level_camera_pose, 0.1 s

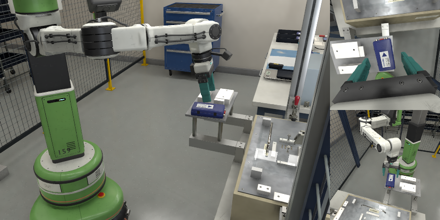R 148 431 958, 21 98 -6, -29 0 -96, 88. Camera 515, -1 46 89, 100 2 0
R537608489521598494471500404088

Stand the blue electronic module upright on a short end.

R540615489520598494472500404088
